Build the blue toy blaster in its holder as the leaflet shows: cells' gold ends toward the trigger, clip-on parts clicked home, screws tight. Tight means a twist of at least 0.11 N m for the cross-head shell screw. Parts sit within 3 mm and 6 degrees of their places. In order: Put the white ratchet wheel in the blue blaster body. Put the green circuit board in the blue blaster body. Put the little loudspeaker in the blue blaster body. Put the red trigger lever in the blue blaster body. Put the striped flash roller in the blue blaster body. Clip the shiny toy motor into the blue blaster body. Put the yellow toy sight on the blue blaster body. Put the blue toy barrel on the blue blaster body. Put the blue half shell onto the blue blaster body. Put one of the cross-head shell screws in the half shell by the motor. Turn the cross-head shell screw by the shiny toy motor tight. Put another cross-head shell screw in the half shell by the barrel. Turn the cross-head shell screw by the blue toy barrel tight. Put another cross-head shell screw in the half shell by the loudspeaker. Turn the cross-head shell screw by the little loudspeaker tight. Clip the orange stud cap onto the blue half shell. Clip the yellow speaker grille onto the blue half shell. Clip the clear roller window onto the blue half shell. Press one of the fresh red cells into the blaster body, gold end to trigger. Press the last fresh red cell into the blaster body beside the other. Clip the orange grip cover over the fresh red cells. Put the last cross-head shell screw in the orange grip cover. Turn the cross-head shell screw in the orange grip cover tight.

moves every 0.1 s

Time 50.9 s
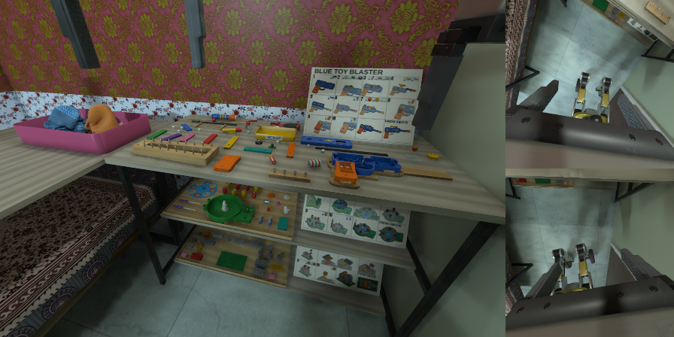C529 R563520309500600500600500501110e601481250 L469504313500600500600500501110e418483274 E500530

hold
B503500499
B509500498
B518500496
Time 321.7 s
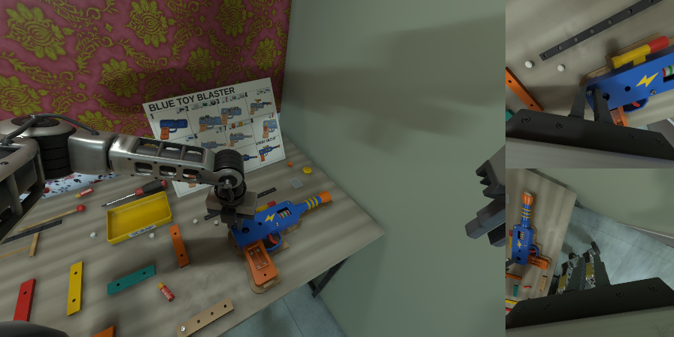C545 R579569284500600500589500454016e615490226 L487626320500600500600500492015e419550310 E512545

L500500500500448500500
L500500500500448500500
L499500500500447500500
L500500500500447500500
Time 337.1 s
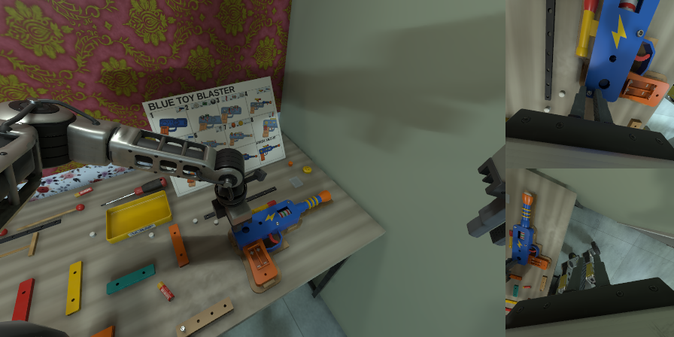C545 R580566284500600500589500454016e616488226 L488624320500600500545500411015e421544312 E512545

L499500500500494500500
L499500500500474500500
L500500500500457500500
L500501500500451500500
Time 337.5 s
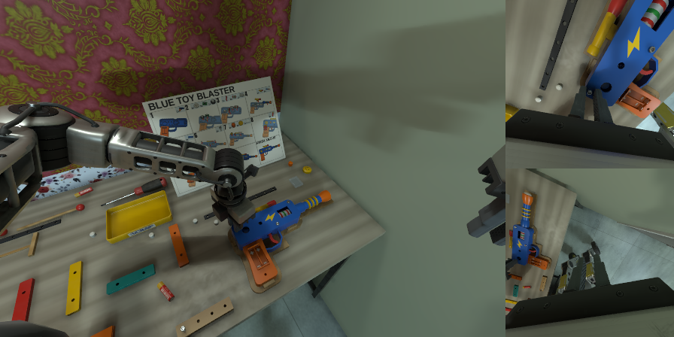C545 R580566284500600500589500454016e616488226 L488624320500600500573500432015e420545312 E512545

L500500501500450500500
L500500500500449500500
L500500500500449500500
L499500499500450500500
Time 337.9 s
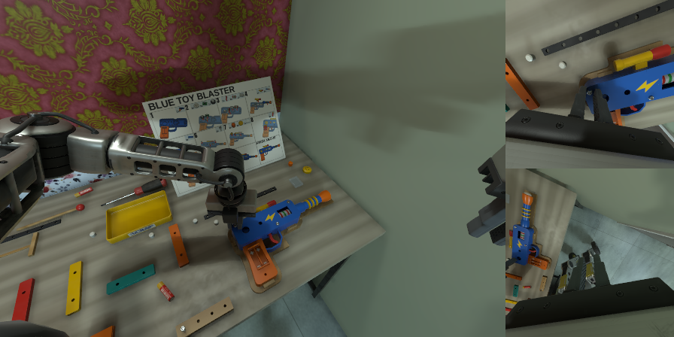C545 R580566284500600500589500454016e616488226 L488624320500600500600500502015e419549310 E512545

L500500500500450500500
L500500500500450500500
L500500501500450500500e500505498
L500500500500449500500
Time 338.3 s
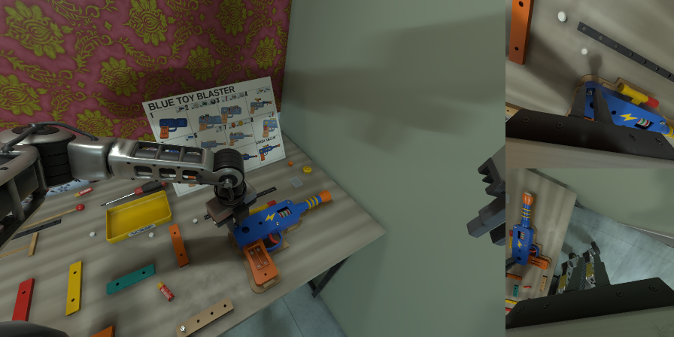C545 R580566284500600500589500454016e616488226 L488624320500600500571500571015e419552309 E512545

L501500500500449500500
L500500499500450500500
L500500500500450500500
L500500500500450500500
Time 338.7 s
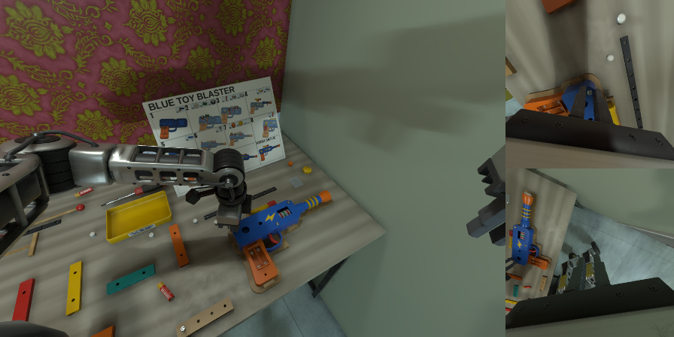C545 R579568284500600500589500454016e615490225 L487626320500600500502500600015e417557308 E512545

L500500501500450500500
L500500501500450500500
L500500500500449500500
L500500499500449500500
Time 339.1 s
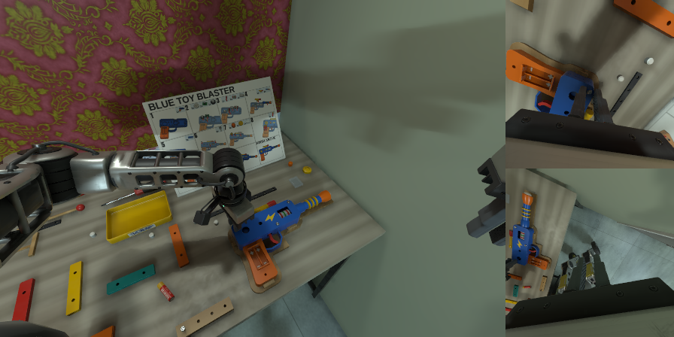C545 R579568284500600500589500454016e615490225 L487626320500600500432500573015e417561306 E512545

L500500499500456500500
L500501500500475500500
hold
L500500500
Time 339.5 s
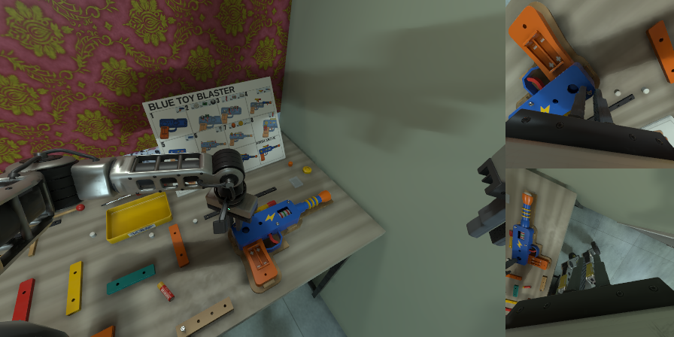C545 R579568284500600500589500454016e615490225 L487626320500600500408500539015e417564304 E512545

hold
hold
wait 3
L500500500500500500494
hold
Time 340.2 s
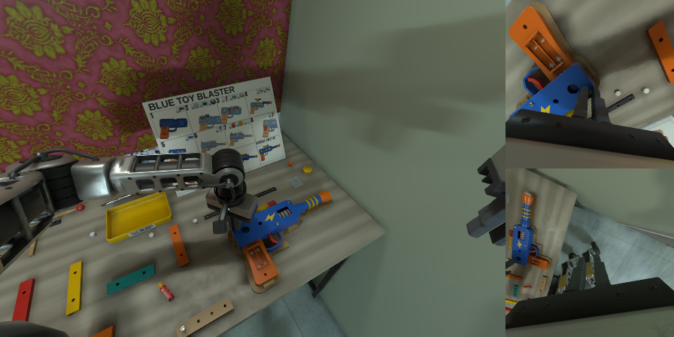C545 R579568284500600500589500454016e615490225 L487626320500600500408500539009e417564304 E512545

L500500500500500500497
hold
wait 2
L500500500500506500500
L500500500500526500500e501492504
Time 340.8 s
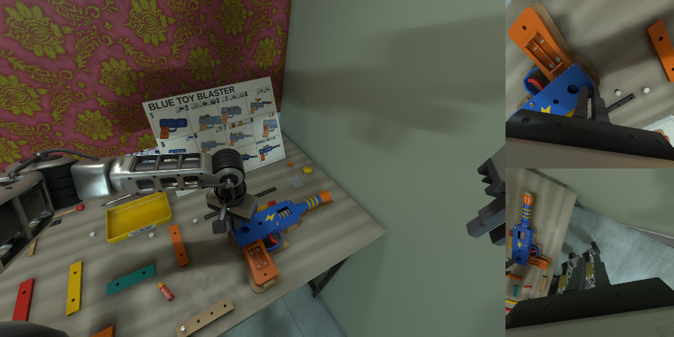C545 R579568284500600500589500454016e615490225 L487626320500600500410500543008e417563304 E512545

L500500500500545500500e501488506
L500500500500551500500
L500499500500552500500
L500499500500552500500
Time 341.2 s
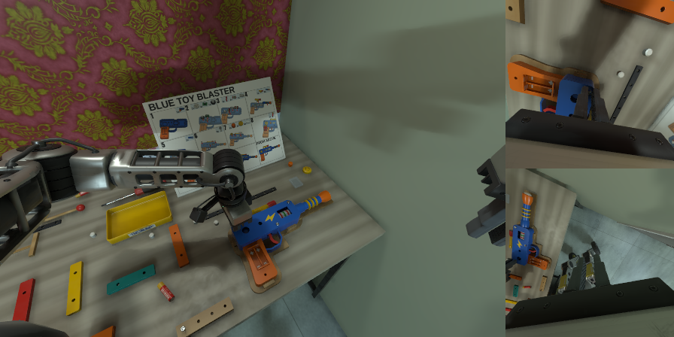C545 R579568284500600500589500454016e615490226 L487626320500600500461500592008e417559307 E512545

L500499500500552500500
L500499500500552500500
L500499499500553500500
L501500499500553500500
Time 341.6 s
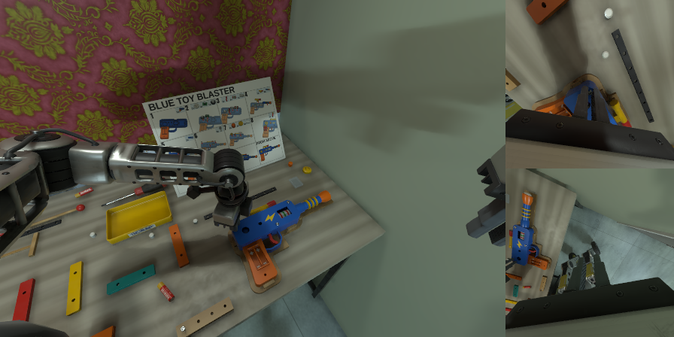C545 R579568284500600500589500454016e615490226 L487626320500600500538500592008e418555308 E512545

L501500500500552500500
L500499500500552500500
L500499500500552500500
L500500500500552500500
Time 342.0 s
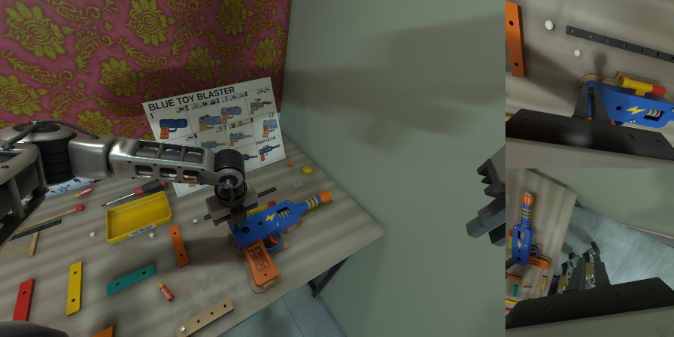C545 R579568284500600500589500454016e615490225 L487626320500600500593500537008e418552310 E512545

L500500500500552500500
L500499500500552500500e502489504
L500499500500552500500e503489504
L500500500500553500500
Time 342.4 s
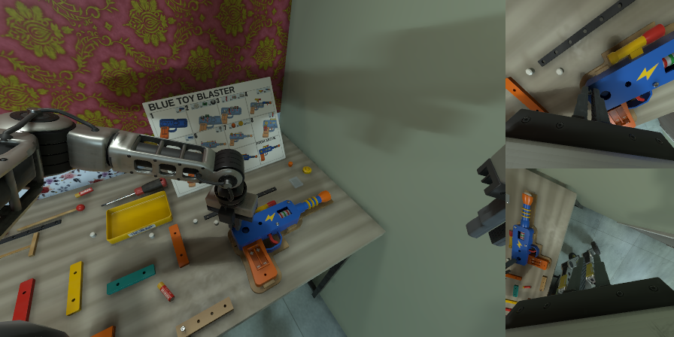C545 R579568284500600500589500454016e615490225 L487626320500600500592500460008e419548311 E512545

L500500500500546500500
L500500500499526500500
hold
L501499500500501500500
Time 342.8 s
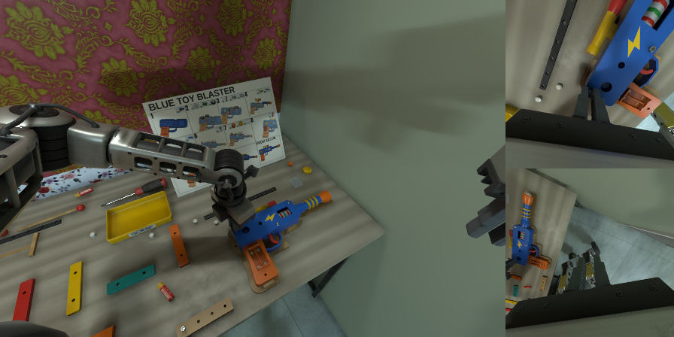C545 R579568284500600500589500454016e615490226 L487626320500600499567500425008e420546312 E512545

L500499500501500500497
hold
hold
L500500500500500500511
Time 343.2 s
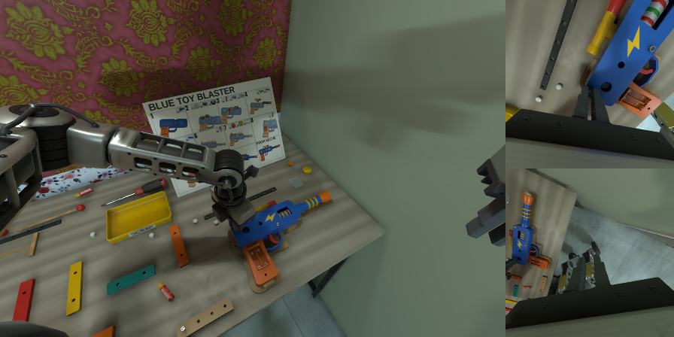C545 R579568284500600500589500454016e615490226 L487626320500600500566500425007e420546312 E512545

hold
hold
hold
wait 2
L500490500
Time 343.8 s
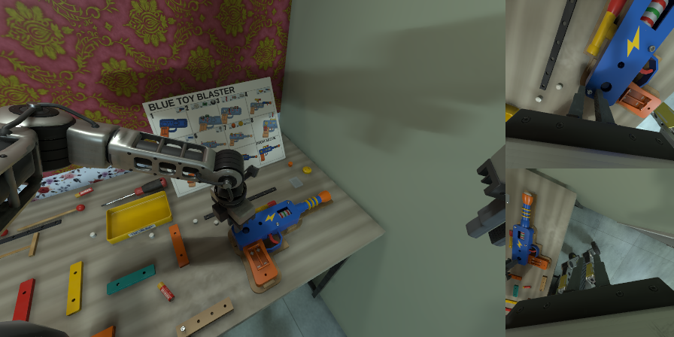C545 R579568284500600500589500454016e615490226 L487626320500600500566500425018e420546312 E512545

L501481501500498500500
L502484502500492500500
L503493503499487500500
L503497505500485500500
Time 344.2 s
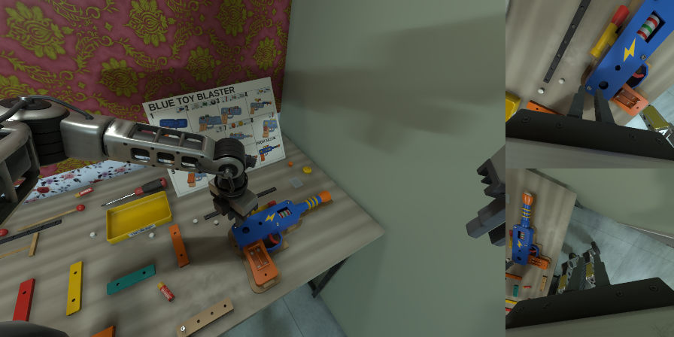C545 R579568284500600500589500454016e615490226 L488620321500600500576500435018e419544312 E512545

L504497505500484500500
L504497505500484500500
L504497505500484500500
L504497505500484500500
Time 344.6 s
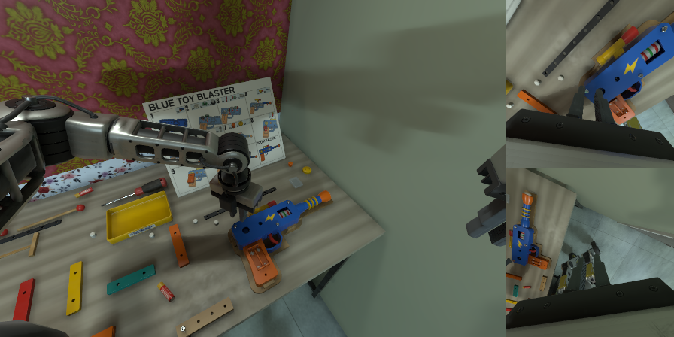C545 R579568284500600500589500454016e615490226 L490618323500600500590500456018e421544313 E512545

L504497504500484500500
L504498504500484500500
L503498505500484500500
L503497505500484500500
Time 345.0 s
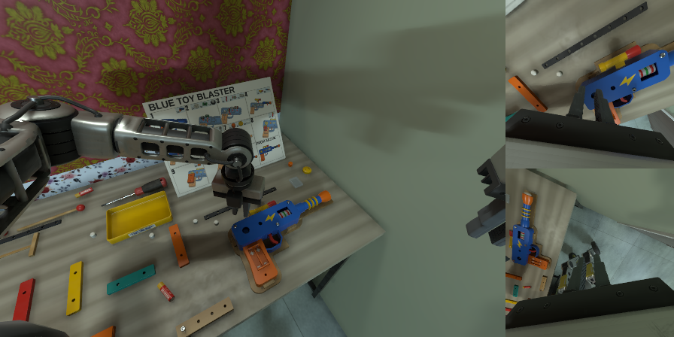C545 R579568284500600500589500454016e615490226 L491617325500600500598500479018e422545313 E512545

L503497505500484500500
L503498505500484500500
L503497505500484500500
L504497504500484500500
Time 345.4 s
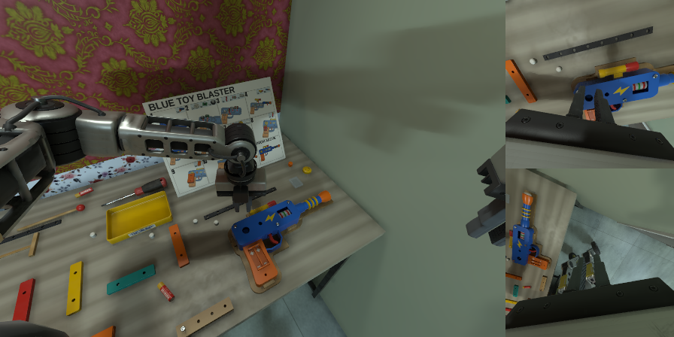C545 R579568284500600500589500454016e615490226 L493616327500600500600500504018e424545313 E512545

L505497504500484500500
L505497504500484500500
L504497504500485500500
L504497504500485500500
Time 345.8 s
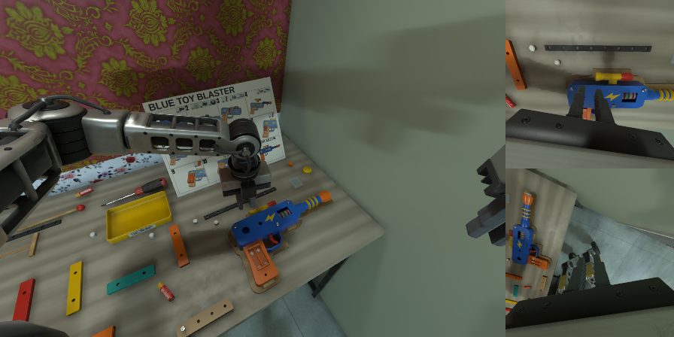C545 R579568284500600500589500454016e615490226 L495615329500600500596500528018e425545314 E512545

L504497505500484500500
L504497505500484500500
L503498504500484500500
L503498505500484500500
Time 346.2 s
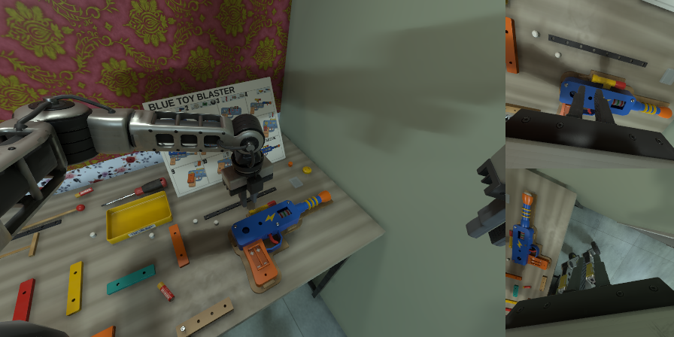C545 R579568284500600500589500454016e615490226 L496614331500600500586500551018e427546314 E512545

L504497505500484500500e505497502
L504497505500484500500
L504497505501485500500
L503498504500488500500
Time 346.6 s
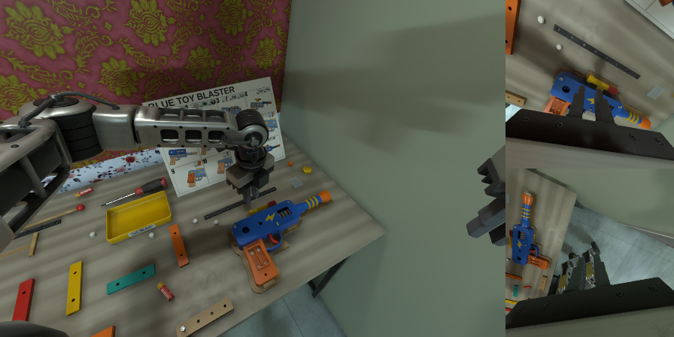C545 R579568284500600500589500454016e615490225 L498612333500600500572500569018e429545315 E512545

L501499502500492500500
L500499501
hold
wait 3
R500499500
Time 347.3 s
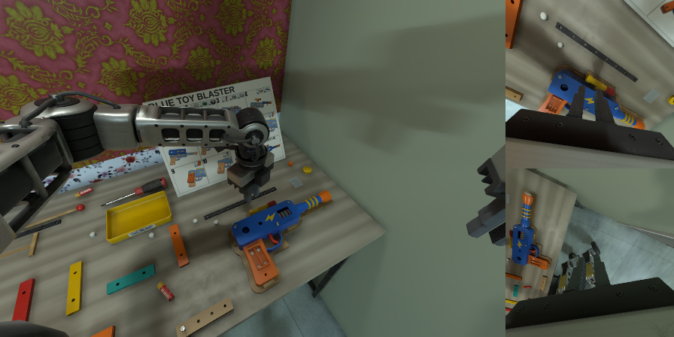C545 R579568284500600500589500454016e615490225 L498612334500600500569500573018e430545315 E512545

Re500504498 Le500502500
Re499507497 Le499504501
Re499509496 Le499505501
Re499510496 Le499506501
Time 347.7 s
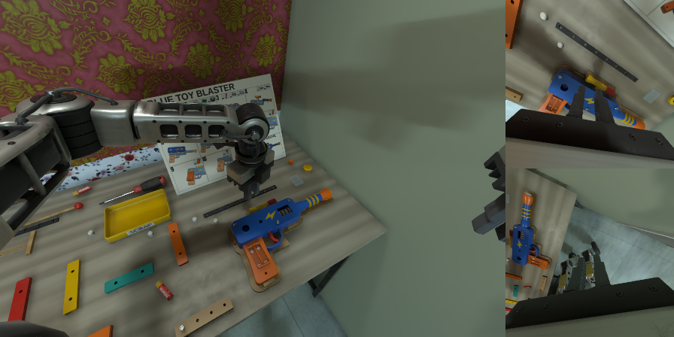C545 R580564284500600500589500454016e616489225 L499608334500600500568500573018e430543315 E512545

Re498511495 L500499500e499508501
Re498512495 Le499508501
Re498514495 Le499509501
Re497515495 Le499510501
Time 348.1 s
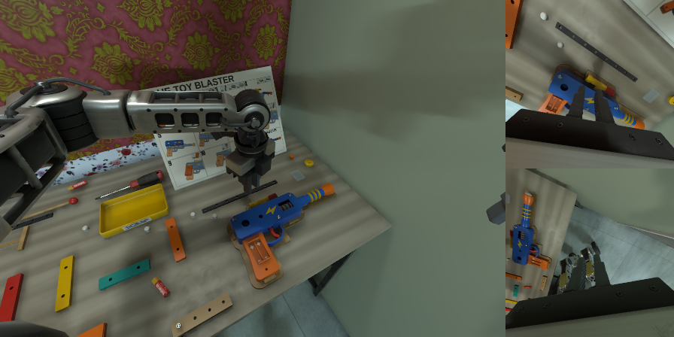C545 R580559285500600500589500454016e615489223 L499603335500600500569500572018e429541318 E512545

Re496516495 Le499511501
Re496516495 Le500511501
Re496516496 Le500511501
Re496516497 Le500511501
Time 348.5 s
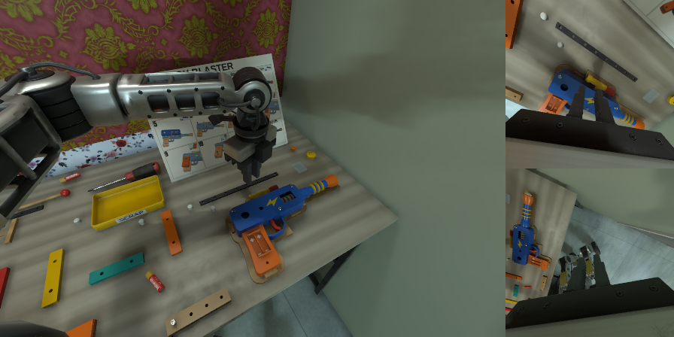C545 R578547285500600500589500454016e612484221 L497591334500600500568500573018e427534316 E512545

Re496516497 Le500511501
Re496516497 Le501511500
Re496515498 Le501511500
Re496514498 Le501511500
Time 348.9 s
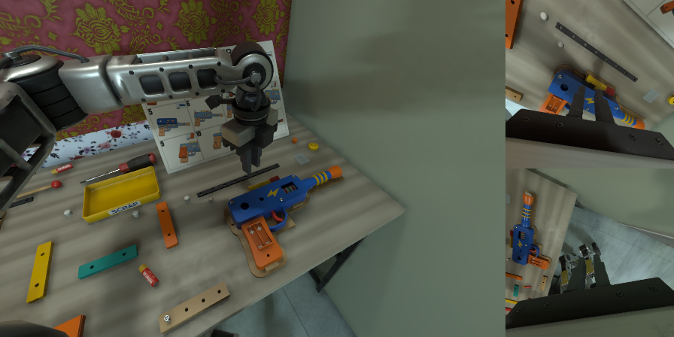C545 R580541285500600500588500453016e611485220 L499585336500600500569500572018e429533319 E512545

Re495514498 Le501510500
Re495513499 Le501509500
Re496511499 Le501508500
R500501500e497509499 L501501500e501507500
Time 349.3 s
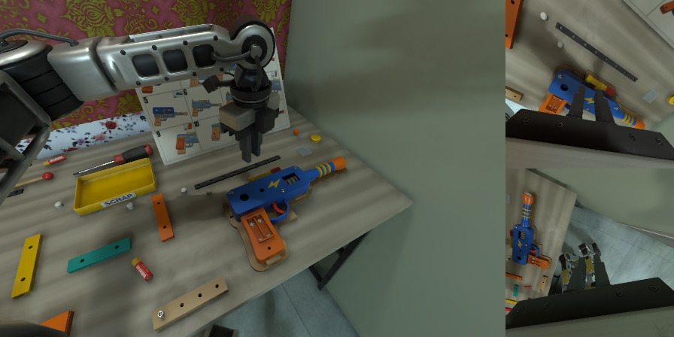C545 R581532283500600500589500454016e610482217 L500576333500600500569500573018e430528315 E512545

Re497508500 Le501507500
Re498507500 Le501505500
hold
Re499503500 Le500502500
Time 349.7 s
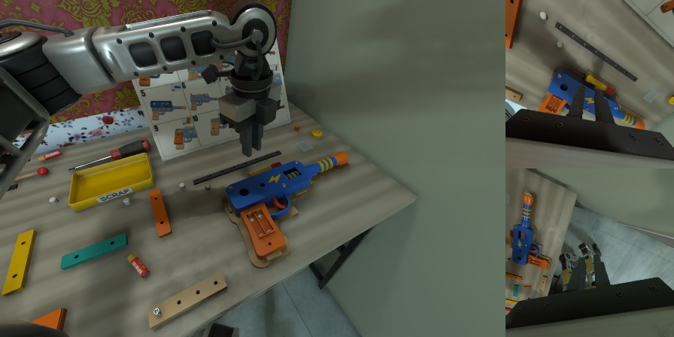C545 R583524280500600500589500454016e612477214 L502568330500600500569500573018e433523313 E512545

hold
hold
hold
hold
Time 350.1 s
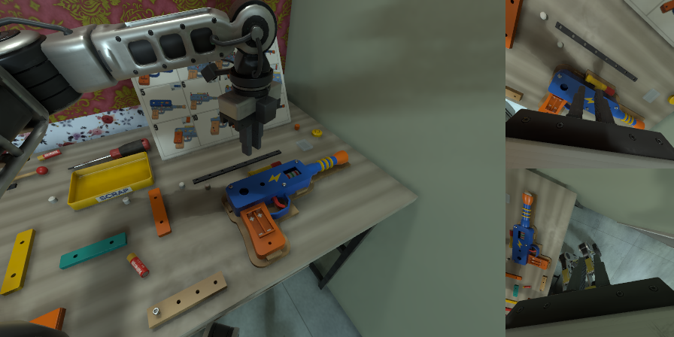C545 R583524280500600500589500454016e612477214 L502568330500600500569500573018e433522313 E512545

L502502503500496498509
L505502507500491497500
L508502511501488495500
L511502513501486494500
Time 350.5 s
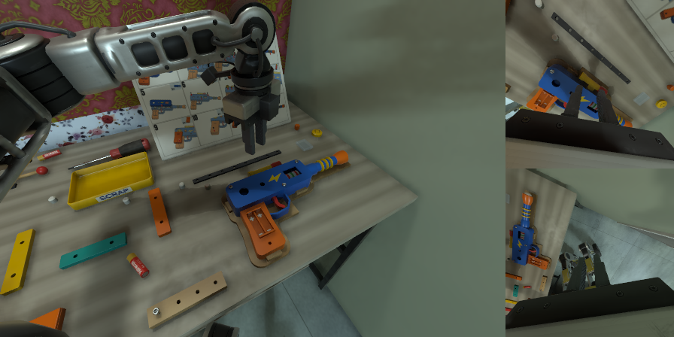C545 R583524280500600500589500454016e612477214 L505569334506600501558496582027e433523313 E512545

L511502515501485494500
L511502515501485494500
L511503515501484493500
L511503514501484493500
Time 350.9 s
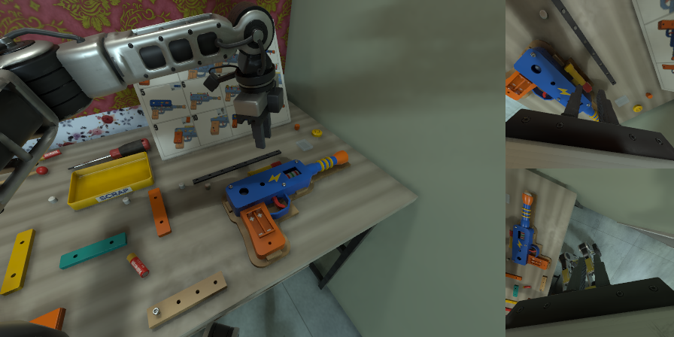C545 R583524280500600500589500454016e612477214 L510570340515599504536491593027e434525313 E512545

L510502514501485494500
L510501514501485494500
L510501514501485494500
L509501515501485494500
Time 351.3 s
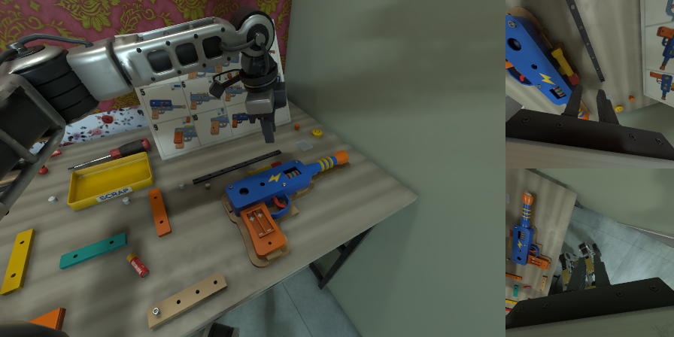C545 R583524280500600500589500454016e612477214 L514570347522597510512487598027e436526313 E512545

L509502515501485494500
L510502514501484493500
L510501514502484493500
L509501515502485494500
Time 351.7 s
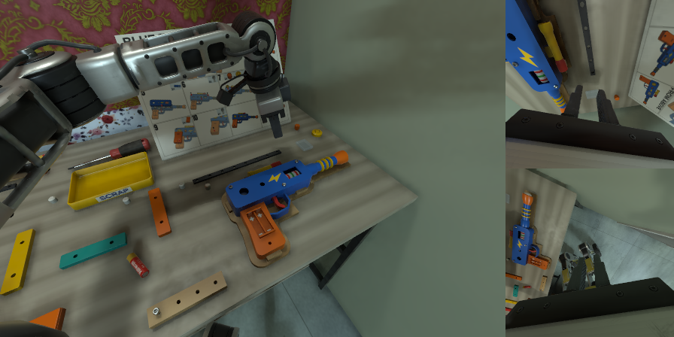C545 R583524280500600500589500454016e612477214 L518571353528594518487485598027e437528314 E512545

L509501516501485494500
L509502516501485494500
L509502515501485494500
L509502515501485494500
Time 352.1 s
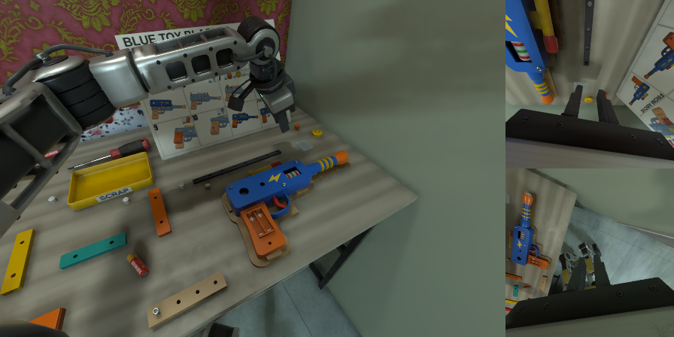C545 R583524280500600500589500454016e612477214 L522572360532591526464487592027e440529314 E512545

L510502516501484493500
L510502515501484493500
L509502514501485494500
L508502515501485494500
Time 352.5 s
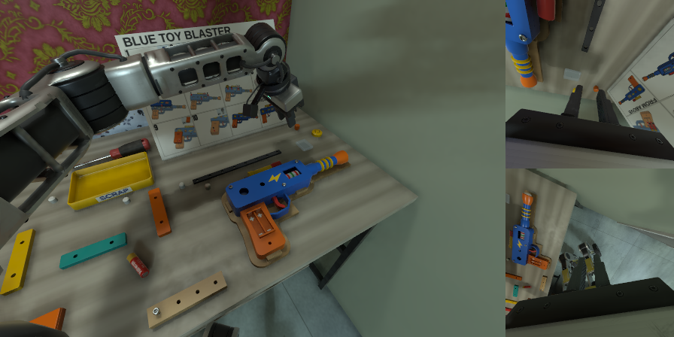C545 R583524280500600500589500454016e612477214 L527572366533588534442491581027e444531314 E512545

L509502515501485494500
L508502515502485494500
L508502514502485494500
L509502514501485494500
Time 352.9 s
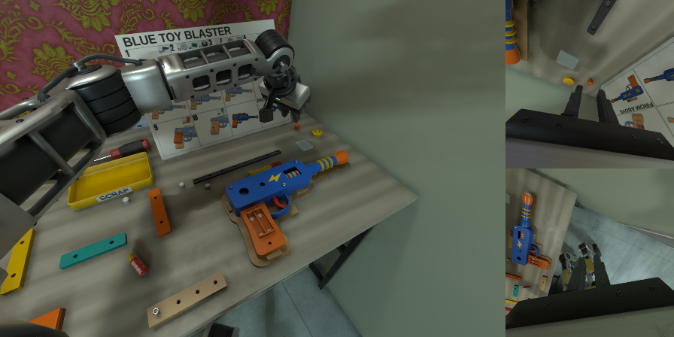C545 R583524280500600500589500454016e612477214 L530573373532584544424496565027e449532314 E512545

L510505516501486494500
L511510519501488495500
L513519523
L516526524500498499500
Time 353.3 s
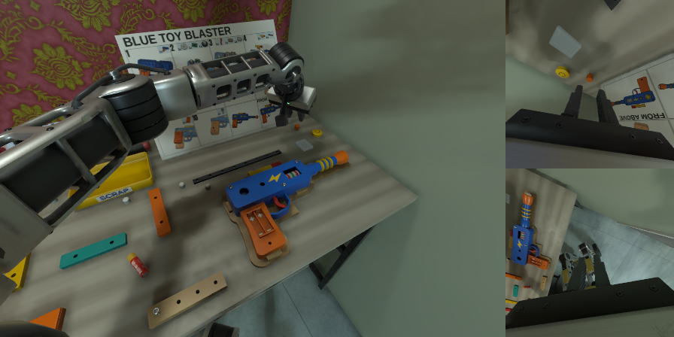C545 R583524280500600500589500454016e612477214 L536580382530582548415500553027e459535313 E512545

L513523520
L508516514
L503508507
L501502502
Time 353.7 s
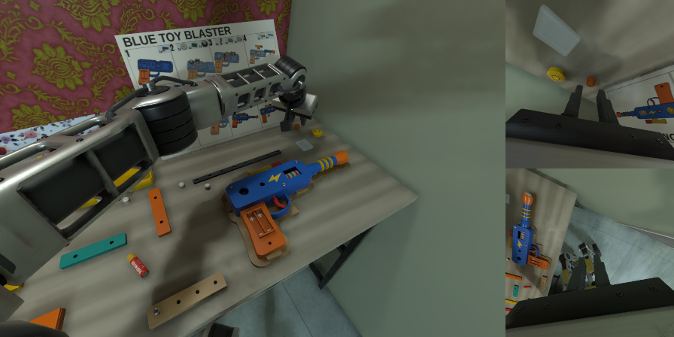C545 R583524280500600500589500454016e611477214 L539586387531582548415500553027e470538311 E512545

hold
hold
L500502499
L500505499
L500508499
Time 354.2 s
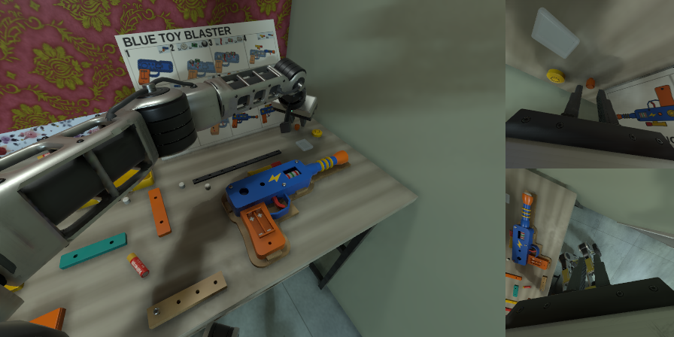C545 R583524280500600500589500454016e612477214 L539587387531582548415500553027e470538311 E512545

L501509499
L501507499
L500505499
hold
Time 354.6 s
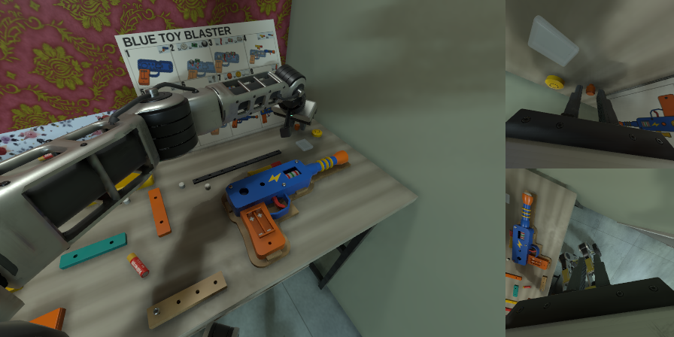C545 R583524280500600500589500454016e612477214 L539590386531582548415500553027e470540310 E512545

hold
hold
L500500501500500500493
hold
L500500500500500500493
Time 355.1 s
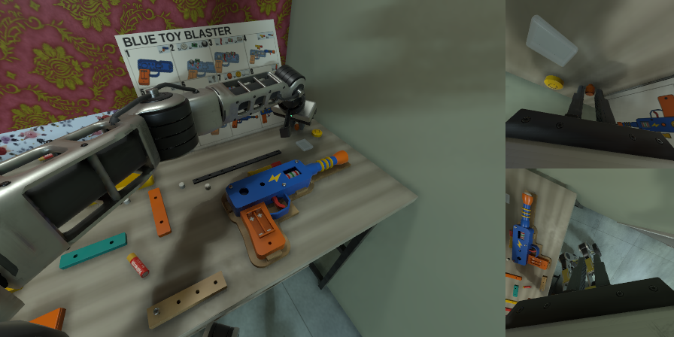C545 R583524280500600500589500454016e612477214 L539590387531582548415500553020e470540310 E512545

hold
L500500500500500500494
hold
L500500500500500500494
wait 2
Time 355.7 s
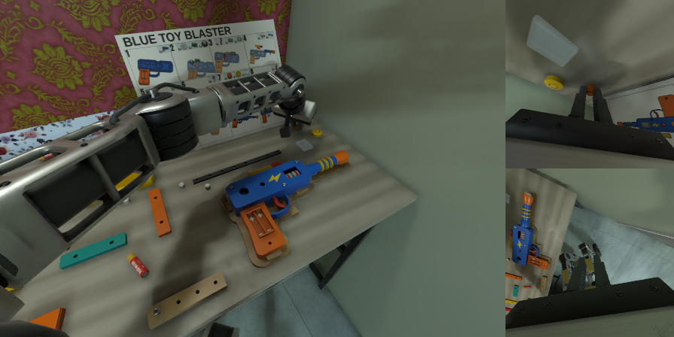C545 R583524280500600500589500454016e612477214 L539590387531582548415500553014e470540310 E512545

L499489498
L498479495500501500500
L494474486500506500500
L490475475500511500500
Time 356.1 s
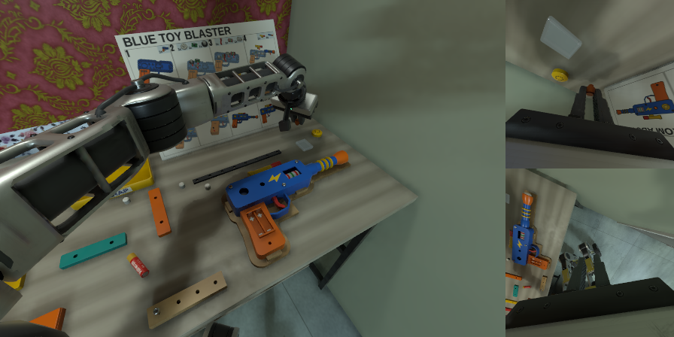C545 R583524280500600500589500454016e612477214 L538582383532582548417500556014e464537312 E512545

L487475469500514500500
L488478466499516500500
L489486467499516500500
L488494470500516500500
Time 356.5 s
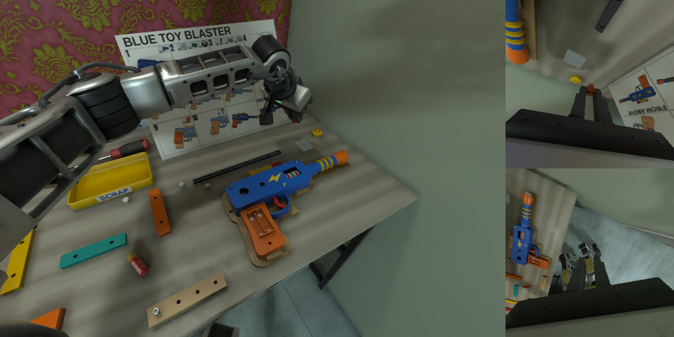C545 R583524280500600500589500454016e612477214 L532573370542582540432500573014e446535314 E512545

L488499471500516500500
L488501471499516500500
L487502470499517500500
L487502470499517500500
